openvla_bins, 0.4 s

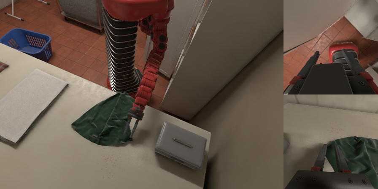R -74 217 816, -36 93 2, -93 -36 9, 26. L 207 -650 1679, -12 52 84, 38 81 -45, 80. Camera 1750, 12 -52 -84

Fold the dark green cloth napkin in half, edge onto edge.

123 138 138 126 129 127 84 128 128 128 128 128 128 255
